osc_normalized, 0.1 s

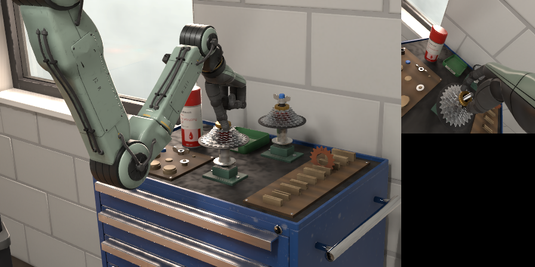R 547 258 149, 0 0 -100, 87 50 0, 9, tips 1 37 149, 37 76 150, 8 53 85, -14 49 75. Base. Camera -190 -1109 656, 42 85 -33, 89 -46 -5

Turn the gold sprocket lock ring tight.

[0.000, 0.000, 0.000, 0.000, 0.000, 0.000, 0.95, 0.021, -0.003, 0.000, -0.016, 0.009, -0.001, 0.000, 0.000, 0.000, 0.000, 0.000, 0.000, 0.000, 0.000, 0.000]
